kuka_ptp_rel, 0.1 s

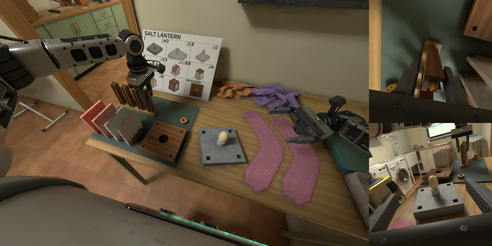R joints 56 49 -74 54 -17 102 -111, 437 -236 142, -28 96 -1, 96 28 0, 110. L joints 87 52 -92 89 88 -85 -58, 489 282 115, 0 0 -100, -99 10 0, 40. Torso joints 466. Base. Head 14 52. Camera 113 18 472, 60 15 -79, 24 -97 0

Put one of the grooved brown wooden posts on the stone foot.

L: GRIP(0.1)
